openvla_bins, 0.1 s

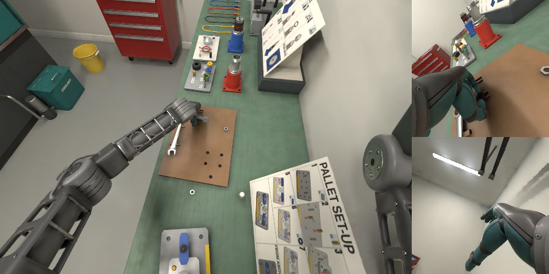R 199 -358 96, -13 -61 78, 5 -79 -61, 96, tips 15 -12 123, 21 106 124, 4 106 125, -13 107 122. L -45 -81 829, 0 50 87, -18 85 -49, 10, tips 17 -28 107, 18 -63 108, 6 -44 74, -10 -40 66. Base. Head 6 60. Camera 1597, 0 -50 -87

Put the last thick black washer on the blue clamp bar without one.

128 128 128 128 128 128 255 128 128 128 128 128 128 128 128 128 128 128 128 128 128 128 128 128 128 19 128 125 128 128 130 127 128 128 126 128 128 126 128 128 128 128 128
